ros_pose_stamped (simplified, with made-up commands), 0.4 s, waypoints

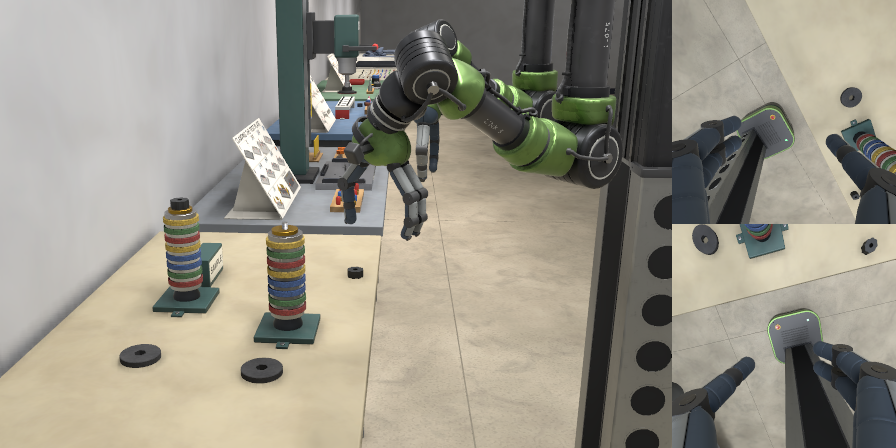R 308 39 341, 0 0 -100, -14 -99 0, 62, tips 0 -40 145, 12 39 147, -12 39 147. L 382 357 331, 0 -1 -100, 84 -55 0, 90, tips 0 54 145, 12 -53 146, -12 -53 147. Base. Camera 355 1358 631, 9 -95 -29, -100 -9 -1
right_pose: {position: {x: 0.3075, y: 0.0388, z: 0.3407}, orientation: {x: -0.997, y: 0.072, z: 0.003, w: 0.002}}
right_gripper: {position: 0.0618}
right_thumb: {thumb_x: 0.0000, thumb_y: -0.0399, thumb_z: 0.1454}
right_index: {index_x: 0.0115, index_y: 0.0388, index_z: 0.1466}
right_middle: {middle_x: -0.0115, middle_y: 0.0392, middle_z: 0.1467}
left_pose: {position: {x: 0.3821, y: 0.3566, z: 0.3314}, orientation: {x: 0.880, y: 0.476, z: -0.002, w: 0.003}}
left_gripper: {position: 0.0899}
left_thumb: {thumb_x: 0.0000, thumb_y: 0.0541, thumb_z: 0.1453}
left_index: {index_x: 0.0115, index_y: -0.0529, index_z: 0.1464}
left_middle: {middle_x: -0.0115, middle_y: -0.0529, middle_z: 0.1466}
base: {forward: 0.0000, left: 0.0000, turn_left: 0.000}

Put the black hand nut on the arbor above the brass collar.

right_pose: {position: {x: 0.3608, y: -0.0812, z: 0.2575}, orientation: {x: -0.997, y: 0.082, z: 0.002, w: 0.003}}
right_gripper: {position: 0.0598}
right_thumb: {thumb_x: 0.0000, thumb_y: -0.0389, thumb_z: 0.1454}
right_index: {index_x: 0.0115, index_y: 0.0378, index_z: 0.1466}
right_middle: {middle_x: -0.0115, middle_y: 0.0382, middle_z: 0.1467}
left_pose: {position: {x: 0.3811, y: 0.3562, z: 0.3318}, orientation: {x: 0.879, y: 0.476, z: -0.002, w: 0.003}}
left_gripper: {position: 0.0893}
left_thumb: {thumb_x: 0.0000, thumb_y: 0.0538, thumb_z: 0.1453}
left_index: {index_x: 0.0115, index_y: -0.0525, index_z: 0.1465}
left_middle: {middle_x: -0.0115, middle_y: -0.0525, middle_z: 0.1466}
base: {forward: -0.0001, left: 0.0000, turn_left: 0.000}
